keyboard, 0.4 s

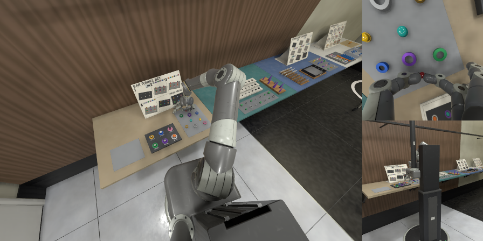R 43 844 702, -2 100 1, -100 -2 5, 4, tips 0 -15 158, 30 109 168, 0 12 160, -30 110 169. Base. Camera 870, 0 82 57, 100 0 0

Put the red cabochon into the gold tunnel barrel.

> a43 r38 s42 i2 q3 x4 index 0 -9 6 ring 0 -4 3
